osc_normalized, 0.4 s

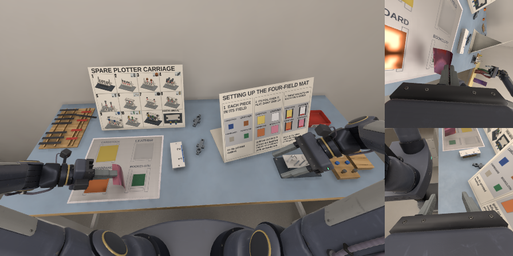R 294 -305 170, -1 73 -68, 100 0 -1, 65. L 322 263 99, 24 -78 -58, 18 -55 82, 2. Base. Head -3 50. Camera 48 -4 664, 64 -3 -77, -5 -100 0

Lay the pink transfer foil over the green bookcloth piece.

[0.002, -0.002, -0.001, 0.000, 0.000, 0.000, -0.18, 0.075, -0.420, -0.027, -0.005, -0.004, -0.376, 0.90, 0.000, 0.000, 0.000, 0.000, 0.000]
